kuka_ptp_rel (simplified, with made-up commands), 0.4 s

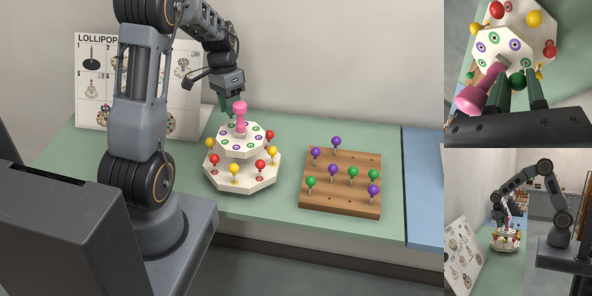R joints 2 21 112 -13 59 -135, 442 -47 195, -19 -19 -96, 60 75 -27, 26. Torso joints 536. Base. Camera -426 -391 894, 68 30 -67, 35 -94 -6

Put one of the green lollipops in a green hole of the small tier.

GRIP(40.8)
